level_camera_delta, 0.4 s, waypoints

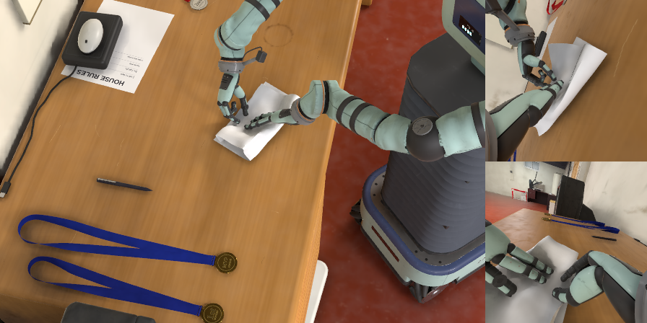R -96 1488 975, 37 86 -34, -66 -1 -75, 7, tips 14 25 104, 13 53 105, 5 36 63. L 2 1504 912, -9 95 -30, 92 -4 -40, 25, tips 47 -87 63, 23 -120 81, 4 -129 86. Camera 2253, -5 87 49, 100 6 0

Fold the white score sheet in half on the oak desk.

R501503500500500500501t497500500i499501500 L521482490492495486499t500500500i499500500m500499497
